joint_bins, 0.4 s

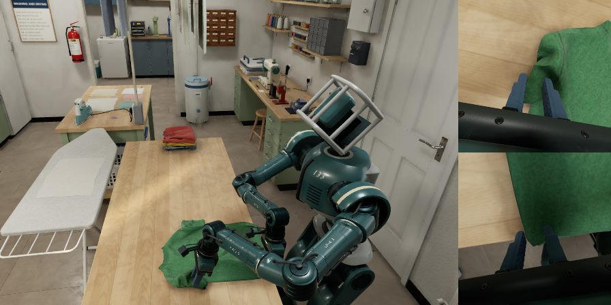R joints 65 -8 -84 99 60 -100 101, 302 139 917, 11 7 -99, 2 -100 -7, 29. L joints 79 35 -87 90 66 -76 58, 563 156 920, 31 0 -95, 1 -100 0, 24. Torso joints 416. Base. Camera 604 912 1790, -17 -87 -46, -98 18 2

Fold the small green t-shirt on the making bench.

128 130 121 124 128 134 127 66 123 127 126 126 123 133 129 57 128 128 128 128
